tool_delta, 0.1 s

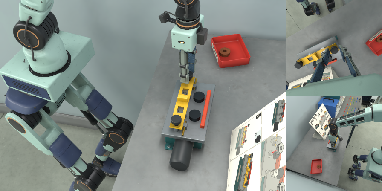R 66 728 739, 0 100 -1, 44 0 90, 40. Camera 862, -7 74 67, 100 10 0

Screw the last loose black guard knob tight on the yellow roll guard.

R500500500500500447500
